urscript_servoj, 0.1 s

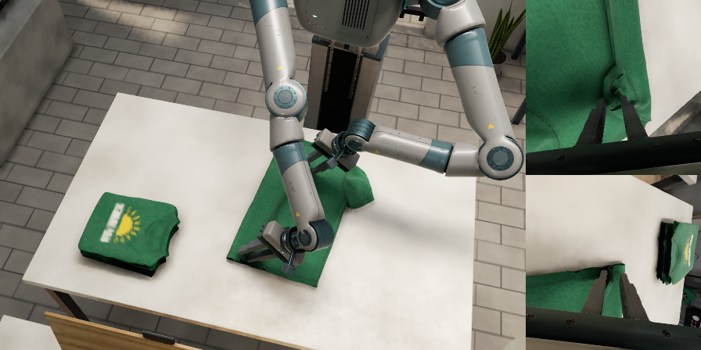R joints 64 -23 -92 13 42 -94 48, 700 -33 35, 9 -66 -75, -8 -75 66, 24. L joints 58 40 -99 128 53 -55 88, 369 33 45, -3 -48 -88, -7 -87 48, 28. Torso joints 808. Base. Camera 1282 241 1405, -51 -20 -84, -37 93 0
servoj([1.1238, -0.4085, -1.6142, 0.2339, 0.7280, -1.6321, 0.8382]) # right
rq_move(207) # right
servoj([1.0143, 0.6901, -1.7328, 2.2346, 0.9181, -0.9538, 1.5403]) # left
rq_move(199) # left
set_torso([0.808])
set_base([0.000, 0.000, 0.0000])

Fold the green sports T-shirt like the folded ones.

servoj([1.1412, -0.3301, -1.5908, 0.4265, 0.7445, -1.7024, 0.9036]) # right
rq_move(197) # right
servoj([1.0380, 0.6948, -1.7313, 2.2545, 0.9384, -0.9888, 1.5506]) # left
